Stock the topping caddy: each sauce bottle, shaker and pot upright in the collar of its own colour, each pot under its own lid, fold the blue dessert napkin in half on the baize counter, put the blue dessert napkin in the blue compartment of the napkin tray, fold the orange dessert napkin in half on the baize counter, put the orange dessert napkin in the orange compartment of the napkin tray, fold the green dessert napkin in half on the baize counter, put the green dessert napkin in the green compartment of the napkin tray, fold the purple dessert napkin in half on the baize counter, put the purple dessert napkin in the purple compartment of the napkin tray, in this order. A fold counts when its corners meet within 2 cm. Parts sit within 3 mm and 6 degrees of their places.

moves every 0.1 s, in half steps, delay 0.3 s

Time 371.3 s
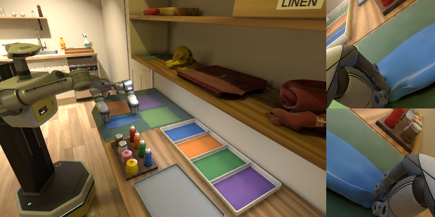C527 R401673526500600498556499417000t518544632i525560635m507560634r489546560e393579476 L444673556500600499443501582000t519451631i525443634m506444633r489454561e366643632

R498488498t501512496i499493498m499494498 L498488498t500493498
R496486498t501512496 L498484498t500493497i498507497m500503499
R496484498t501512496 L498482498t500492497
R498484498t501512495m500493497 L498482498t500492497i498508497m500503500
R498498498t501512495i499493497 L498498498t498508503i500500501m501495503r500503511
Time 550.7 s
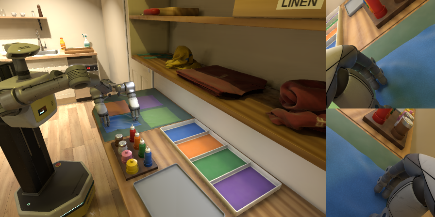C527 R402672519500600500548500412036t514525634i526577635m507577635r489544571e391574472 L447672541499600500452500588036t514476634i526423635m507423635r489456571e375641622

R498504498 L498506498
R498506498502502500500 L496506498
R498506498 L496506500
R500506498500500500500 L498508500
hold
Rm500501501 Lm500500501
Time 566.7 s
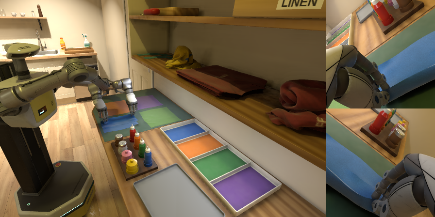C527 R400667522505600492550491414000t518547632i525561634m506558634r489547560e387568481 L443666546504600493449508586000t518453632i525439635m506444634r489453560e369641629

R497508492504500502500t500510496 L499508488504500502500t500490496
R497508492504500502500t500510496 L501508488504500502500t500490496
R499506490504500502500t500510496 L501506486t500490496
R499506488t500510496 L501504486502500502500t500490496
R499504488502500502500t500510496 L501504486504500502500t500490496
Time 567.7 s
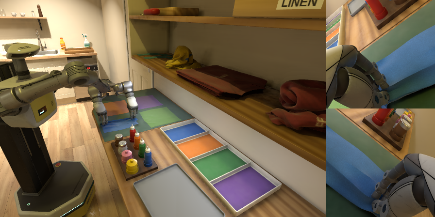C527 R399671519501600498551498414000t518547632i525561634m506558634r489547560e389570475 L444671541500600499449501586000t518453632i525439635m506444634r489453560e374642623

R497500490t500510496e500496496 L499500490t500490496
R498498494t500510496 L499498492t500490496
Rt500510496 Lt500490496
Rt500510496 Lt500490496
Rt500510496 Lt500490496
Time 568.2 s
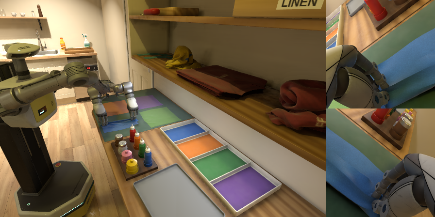C527 R400672516500600499551499414000t518547632i525561634m506558634r489547560e390569473 L445672538499600500449500586000t518453632i525439635m506444634r489453560e375642621

R498498496t500510496 Lt500490496
Rt500510496 L498498498t500490496
R498494498t500510496 L498496498t500490496
R498490498t500510496 L498492500t500490496
R498484498498500498500t500510496 L496484502498500500500t500490496
R498480496t500510496 L496478500496500498500t500490496
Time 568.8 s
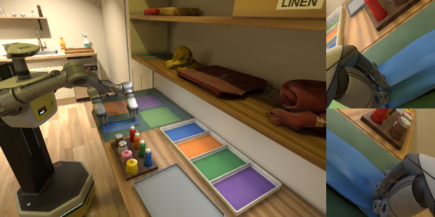C527 R400671516500600499551499414000t518547632i525561634m506558634r489547560e390569473 L445671538500600500449500586000t518453632i525439635m506444634r489453560e375642621

R496478498496500498500t500510496 L496474500t500490496
R498476496496500498500t500510496 L496472500496500498500t500490496
R498474498496500498500t500510496 L496472500496500498500t500490496
R500472498496500498500t500510496 L496474498496500496500t500490496
R500474496t500510496 L498474496t500490496
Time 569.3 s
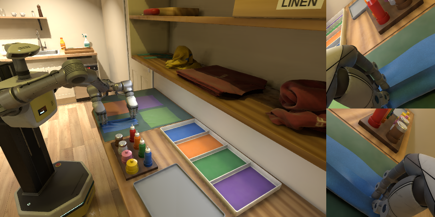C527 R399667516501600497551497414000t518547632i525561634m506558634r489547560e388566473 L445667539500600498449502586000t518453632i525439635m506444634r489453560e375640623

R501476492498500498500t500510496 L500474494498500498500t500490496
R501476490498500498500t500510496 L501474492498500498500t500490496
R503476490498500498500t500510496 L501474492496500498500t500490496
R503476490498500498500t500510496 L503476492t500490496
R501478488498500498500t500510496 L503478490t500490496
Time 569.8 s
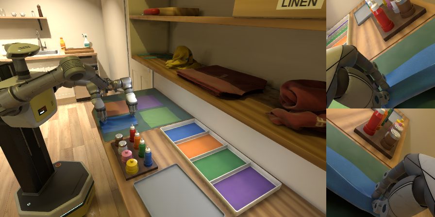C527 R400661515503600494551494414000t518547632i525561634m506558634r489547560e387562472 L445661538503600495449506586000t518453632i525439635m506444634r489453560e375638623

R503482484498500498500t500510496 L505482486t500490496
R507486482t500510496 L507486482t500490496
R509490479t500510496 L509490479t500490496
R509492477t500510496 L508490475t500490496
R509492477t500510496 L508490475500500498500t500490496
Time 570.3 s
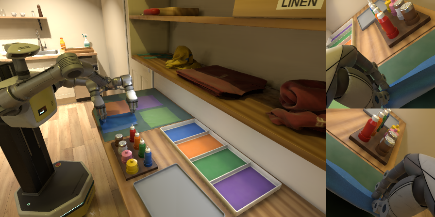C527 R401655512504600492551491414000t518547632i525561634m506558634r489547560e386558469 L446655535503600493449508586000t518453632i525439635m506444634r489453560e378636621

R509492477t500510496 L509492477t500490496
R509494477t500510496 L509496477t500490496
R508496475t500510496 L509496477t500490496
R508498475t500510496 L509498479t500490496
R508498475t500510496 L509498477t500490496
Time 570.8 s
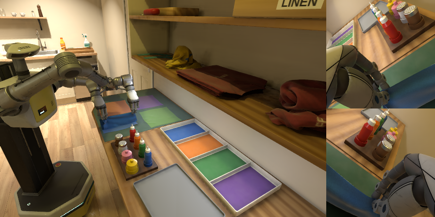C527 R404654507504600492551491414000t518547632i525561634m506558634r489547560e386557463 L449654530504600493449508586000t518453632i525439635m506444634r489453560e382635616

R509502479t500510496 L509502479t500490496
R507506484t500510496 L507504486t500490496
R503512492t500510496 L503510492t500490496
R500518498t500510496 L498516498t500490496
R496520504t500510496 L494520504t500490496
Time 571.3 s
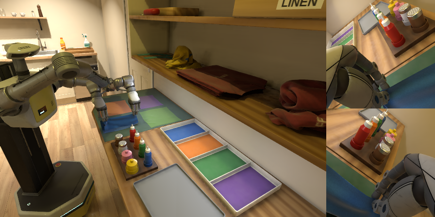C527 R407654501504600492550491414000t518547632i525561634m506558634r489547560e386557458 L452654525503600493449508586000t518453632i525439635m506444634r489453560e385635612

R493520508t500510496 L493520508t500490496
R493518508t500510496 L493520510t500490496
R491520509t500510496 L491518511t500490496
R491518511t500510496 L491518511t500490496
R489518513t500510496e503512522 L491518513t500490496
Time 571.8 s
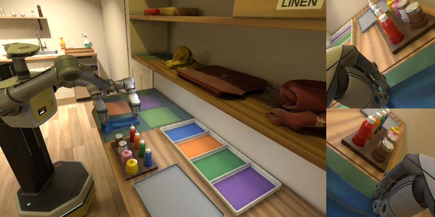C527 R407659502504600492550491414000t518547632i525561634m506558634r489547560e388560461 L452659526504600493449508586000t518453632i525439635m506444634r489453560e383638613

R489516515t500510496 L489516513t500490496
R489516517502500500500t500510496 L489512515500500502500t500490496
R491514515t500510496 L489510515502500502500t500490496
R493510510502500502500t500510496 L491508511t500490496
R492506506t500510496 L492508506t500490496
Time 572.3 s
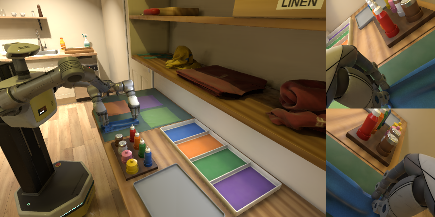C527 R405664506504600492550491414000t518547632i525561634m506558634r489547560e389563466 L450664529504600493449508586000t518453632i525439635m506444634r489453560e379641616

R492504505502500500500t500510496 L494504504t500490496
Rt500510496 L496502502t500490496
R498500500t500510496 Lt500490496
R498500498t500510496 L498498498t500490496
Rt500510496 Lt500490496
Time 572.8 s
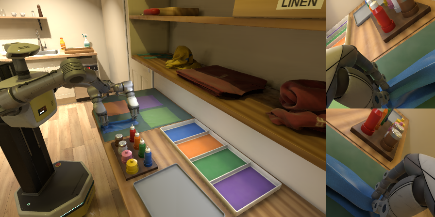C527 R403666508503600494550493414000t518547632i525561634m506558634r489547560e389565468 L448666532503600494449507586000t518453632i525439635m506444634r489453560e378642618

Rt500510496 Lt500490496
Rt500510496 Lt500490496
R498498500t500510496 L496496500t500490496
R496496504t500510496 L494496504t500490496
R493494508t500510496 L491494511t500490496
R491492513t500510496 L489492515t500490496
R489490517498500498500t500510496 L487490515t500490496
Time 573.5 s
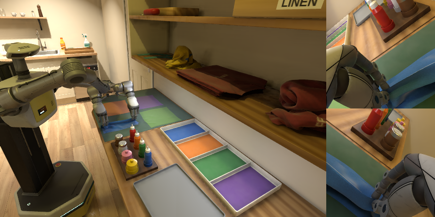C527 R403667509503600494550493414000t518547632i525561634m506558634r489547560e389565469 L448666532503600494449507586000t518453632i525439635m506444634r489453560e377642619

R489490519t500510496 L487488517498500500500t500490496
R487490519t500510496 L487488519t500490496
R487494519t500510496 L487490519t500490496
R487498519500498500500t500510496 L487494517500500498500t500490496
R487500519t500510496 L489498519t500490496
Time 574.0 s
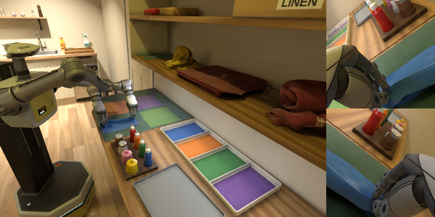C527 R401665513504600493550492414000t518547632i525561634m506558634r489547560e388565473 L445664537503600493449508586000t518453632i525439635m506444634r489453560e374641623

R487500519t500510496 L489502521500500500500t500490496
R487502519t500510496 L487502521t500490496
R489502517t500510496 L487504519t500490496
R487502517t500510496 L487504519t500490496
R489504517t500510496 L487506517t500490496
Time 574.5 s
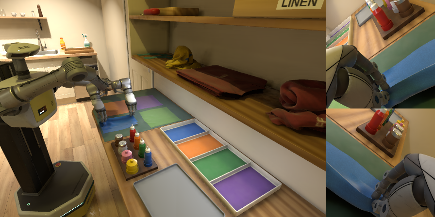C527 R398665518504600492551491414000t518547632i525561634m506558634r489547560e387566478 L443664542504600492449509586000t518453632i525439635m506444634r489453560e370640628

R489508517504500502500t500510496 L487508517502500502500t500490496
R489512515t500510496 L489512515504500504500t500490496
R491514511504500502500t500510496 L493514512506500504500t500490496
R493516508506500504500t500510496 L493514510506500504500t500490496
R496514504506500504500t500510496 L494512506506500502500t500490496
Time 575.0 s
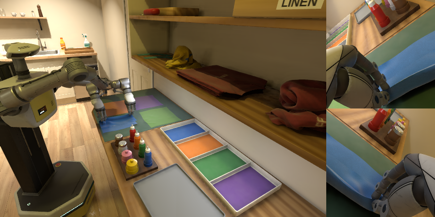C527 R396666523503600494551493414000t518547632i525561634m506558634r489547560e386568482 L440666547503600493449508586000t518453632i525439635m506444634r489453560e366641632

R496510502506500502500t500510496 L496510504504500502500t500490496
R496508500504500502500t500510496 L496508502504500502500t500490496
Rt500510496 Lt500490496
Rt500510496 Lt500490496
Rt500510496 Lt500490496
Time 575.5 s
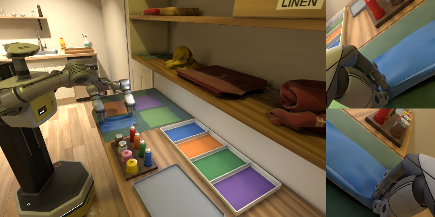C527 R395670526501600498551498414000t518547632i525561634m506558634r489547560e388571481 L438670550500600497449502586000t518453632i525439635m506444634r489453560e366641632

Rt500510496 Lt500490496
Rt500510496 Lt500490496
Rt500506498i499496499m500499499r500499501 Lt500494497i500504498m500502498r500501501
Rt498495501i500503500m500506501r500498505 Lt498505500i500497500m500494500r500502505
Rt497485502i501510501m500513502r500496508 Lt497515502i501490501m500486501r500503509
Rt497482502i501511501m500514502r500498508 Lt497518503i500489501m500485502r500501507
Rm500509501r500499506 Lr500501506
Li500497500
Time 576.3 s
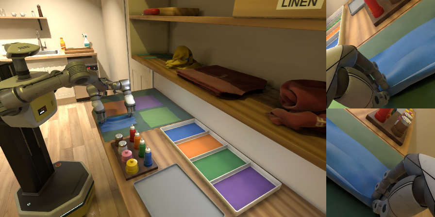C527 R394671526500600498551498414000t518545632i525562634m506561634r489545563e388571481 L438670550500600498449501586000t518455632i525438634m506441634r489455564e366640632

Rr500500502 Lr500501502
hold
hold
hold
hold
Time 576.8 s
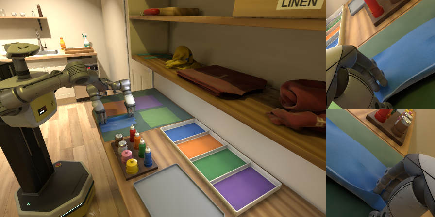C527 R394671526500600498551498414028t515528634i526572635m507572636r489543571e388571481 L438670550500600498449502586028t515472635i525428635m506427635r489457571e366641632

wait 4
R500496498 L498494498
R498492498 L498490498
R498486498 L498484498
R498482496 L498480498
R498476494 L498476496
R501474492 L501474490
R507472486 L507474484
R509476479 L511478479
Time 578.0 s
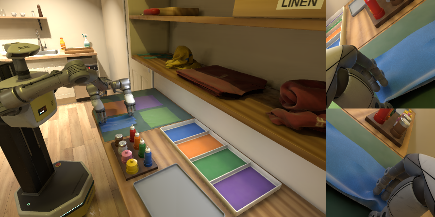C527 R394668525500600498551498414028t515528634i526572636m507572636r489543571e387569480 L438667550500600498449502586028t515472635i525428635m506427635r489457571e367639632

R510482475 L510482475
R507490482 L507488480
hold
hold
hold
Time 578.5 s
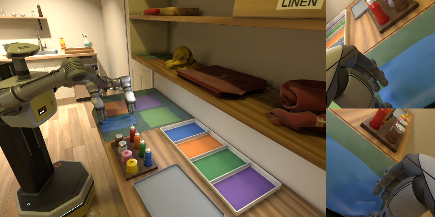C527 R397662521500600499551498414028t515528634i526572636m507572636r489543571e387565474 L441662546500600498449501586028t515472635i525428635m506427635r489457571e372637628

R502500496i500499500m500499500 L500502498t500498500m500501500
R505502492t501504500i500495500m500495500 L502506498t501494500i500504500m500504500
R509506489500502500500t501507500i500492500m500492500 L504508496500502500500t501493500i500507500m500508500
R509508487t502510501i500494500m500495500 L506510496t501494500i500510500m500505500
R511510485502502500500t501503501i500494500m500494500 L508512495502502500500t501495500i500505500m500506500
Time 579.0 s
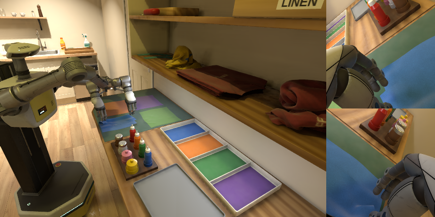C527 R397663521500600498551498414027t515528634i526572636m506572636r489543571e388565474 L441662545500600498449502586027t515471635i525428635m506428635r489457571e372637628

R513512485502502500500t501503500 L506516496t500499500i500501500m500501500
R513514485t500503499m500498499 L506516496t501494498i500502499m500504499r500500499
R511514487500502500500t501509497i499496498m500497498r500500498 L504516498t500498500i500502500m500502500r500501500
R509516491t500500499i500499500m500499500r501500500 L504516498500500500500t500496499i500502500m500502499r500500499
R506518494t500503499i499497499m500497499r500500499 L502516496t501492498i499504499m500504498r500499498
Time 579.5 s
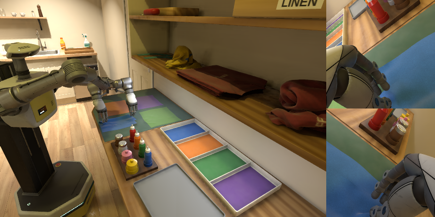C527 R401665518500600499550499413009t516537635i526562636m506563636r489543571e389567471 L443666544500600499450501587011t516463635i526436635m506436636r489457571e372639626

R502518496t500507498i499496499m500496499r500501497 L502514496t500501500i500501500m500501500r500499500
R500516498t501514496i499493498m500493497r500500497 L500510498t500498500i500501500m500501500
R500512498t501511496i499495498m500495498r500500497 L500508498t500495498i500503499m500502499r500500498
R500506498t499493503i501504501m500505502r500500503 L500506498t500502501i500499501m500499501r500501501
R498502496r500500504
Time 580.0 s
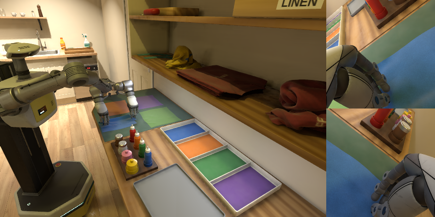C527 R403670516500600499549499413000t518545632i525558634m506558634r489544569e391571471 L445671544500600499450501587001t517457633i525440635m506440634r489456570e372641625

R498500498m500505502 Lt499506502r500500502
Li500499500
hold
hold
hold
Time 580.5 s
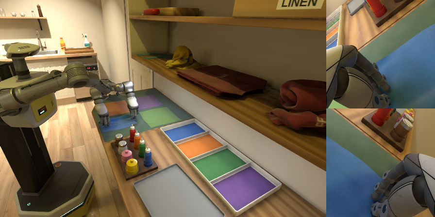C527 R403672516500600499549499413005t517540635i526561635m507562635r489544571e391571471 L445672544500600499450501587005t517460634i525438636m506439636r489457571e372641625

R498500498 L498500498
hold
R498502498 L498502498
hold
L498502498
R498500498
R498502498
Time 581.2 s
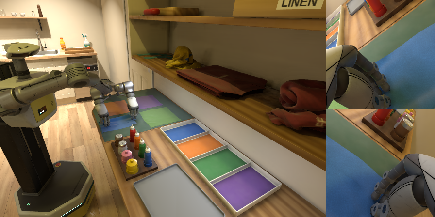C527 R403673516500600499549499413006t517540635i526561635m507562635r489544571e391572471 L445673544500600499450501587006t517460634i525438636m506439636r489456571e372642625

R500502496 L498502496
R500502494 L499500492
R499502492 L501500488i501500500
R501502488 L503502486
R501502486t500500499 L505500482
R501502484t500501499 L505500478
R501500484 L504500476
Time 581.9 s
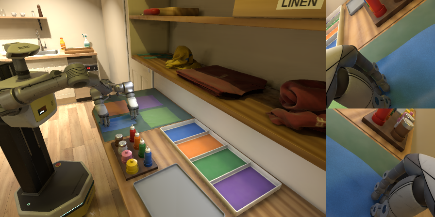C527 R403673515500600499549499413007t517539635i526561635m507562635r489544571e391572470 L445673543500600499450501587007t516462635i526439635m506439636r489456571e373642624

R501500484 L504500476
R501500486t500501500 L504500476t500498499i499499500
R501500486 L504500476t500497499
R501502486t500505498i499498499m500498499r500500499 L504500476
R501500484t501509497i499496499m500496498r500500497 L506500476
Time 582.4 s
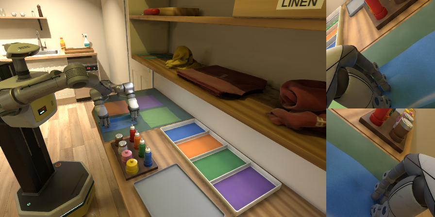C527 R404673512500600499549499413006t517539634i526561635m507562635r489544571e392571468 L447673538499600499450500587007t516462635i526439635m506439636r489456571e376642620

R501500484t501508498 L505500478
R501500486t500507498i500497499m500497499r500500497 L505500480i501500500m501499500
R501500490t499494502i501504501m500504502r500500502 L503500484
R501500492i501505502m500504502r500500503 L501500486
R499500492t499494502i501506502 L501500488
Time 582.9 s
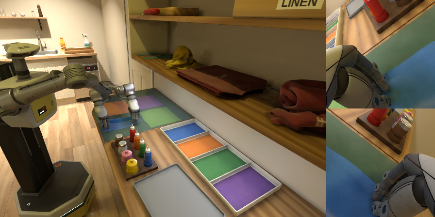C527 R405673509500600499549499413000t518546632i525558634m507558633r489544569e392571465 L449673532499600499450501587005t517460634i525439635m506439635r489456571e379643615

Rt499496502m500502501 L499500490
Rt499496501i501506501m500502501 L500500494i500499501
Rt499496501i501505501 Lt500500501m499500500
Ri501504501 Li500498501
Rt499496501i500501501m501502501
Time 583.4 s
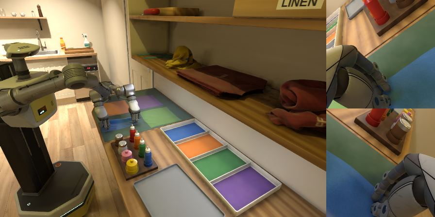C527 R405673507500600499549499413003t517541634i525561635m507561635r489544571e392570464 L449673530499600499450501587005t517460634i526439635m507438635r489456571e380643614

Ri500500501
Rt499496501
Ri500499500 Lt500501499
R498504498
R498502496 Li500498500
R500502496m500501501 L498500500i500498500
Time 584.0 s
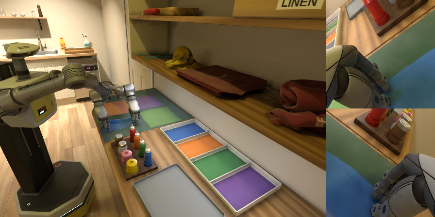C527 R405673507500600499549499413007t517539634i526563636m507562635r489544571e392570464 L449673529500600499450501587005t517460635i526438636m506438635r489456571e380643614

R500502494 L496500502
R501500492m499501501 L496498504
R501500492 L496500504i500500499
R501502492 L496500502t500496499i499504499m500502499r500500499
R501502492t500501500 L496500502t501491497i499506498m500504498r500500497
